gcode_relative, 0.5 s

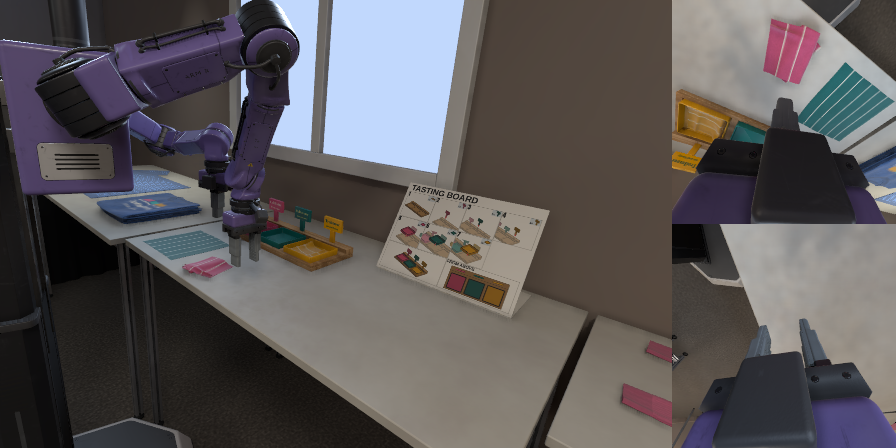R 361 -120 107, 1 0 -100, 96 29 1, 43. L 354 109 162, 0 0 -100, -60 80 0, 0. Base. Camera 87 -959 473, 51 81 -29, 85 -51 8

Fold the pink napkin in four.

T1 G91 G1 X1.7 Y48.1 Z-13.0 A0.3 B0.3 C5.6 S45.9
T2 G91 G1 X-28.1 Y12.5 Z-32.0 A0.4 B0.3 C-4.0 S31.0
